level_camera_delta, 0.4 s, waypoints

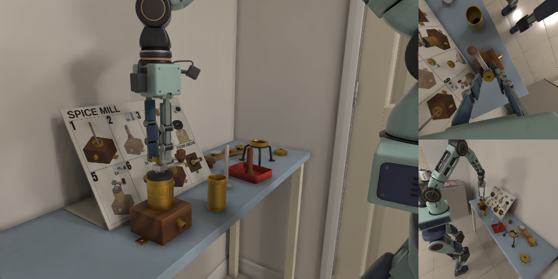R -108 170 602, 0 100 0, 65 0 -76, 39. Base. Camera 357, 0 23 97, 100 -1 0

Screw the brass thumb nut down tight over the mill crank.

R500500500500401500500 B500500500
